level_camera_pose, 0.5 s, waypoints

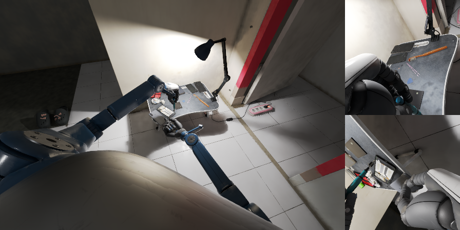R -44 752 625, -62 -38 69, -25 93 28, 0, tips 46 111 135, 41 156 173, 7 57 91, -14 54 83, -31 53 78. L 8 732 756, 9 100 2, -52 6 -85, 2, tips 21 -56 176, 34 -78 177, 8 -79 177, -14 -61 79, -32 -60 72. Camera 1116, 0 76 65, 100 0 0
R489688406438462569475593528000t500500500i500500500m500500500r500500500l500500500 L502683439509600502448506415002t500500500i500500500m500500500r500500500l500500500

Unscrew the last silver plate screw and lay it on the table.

R489688406438463569475593527000t500501500 L502684438506600506500506400000t503488496i498508497m500505498l501500500
